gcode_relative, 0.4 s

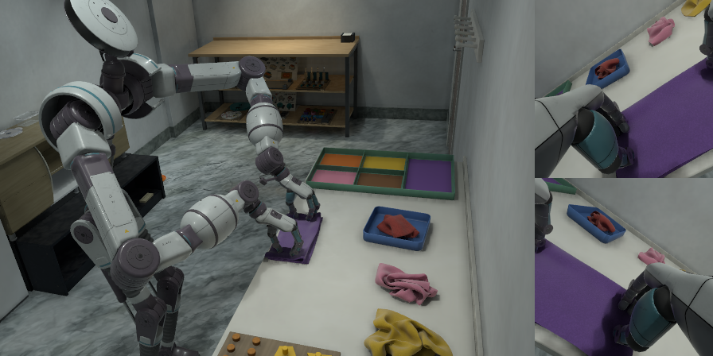R 631 -81 34, 7 -1 -100, 99 -9 7, 29, tips 21 34 153, 30 84 155, 6 83 154. L 656 144 32, 3 0 -100, -100 9 -3, 29, tips 21 -34 153, 30 -82 154, 6 -83 155. Base. Camera 917 -1452 1024, -21 87 -45, 98 20 -7

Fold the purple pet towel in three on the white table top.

T1 G91 G1 X0.6 Y-0.6 Z-3.9 A0.0 B0.0 C0.0 S31.1
T1 M100 (thumb) -0.2 -1.1 0.8
T1 M100 (middle) 0.0 1.3 1.4
T2 G91 G1 X0.6 Y0.0 Z-4.6 A0.0 B0.0 C0.0 S30.2
